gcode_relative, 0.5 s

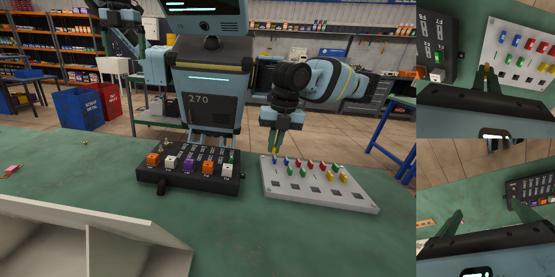R 350 -253 335, 0 0 -100, 0 100 0, 110. L 453 254 109, 0 1 -100, 0 100 1, 8. Base. Camera 969 126 371, -89 -12 -44, -17 98 6

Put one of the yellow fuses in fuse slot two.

T2 G91 G1 X7.2 Y-94.4 Z-0.4 A0.0 B0.0 C0.0 S0.0
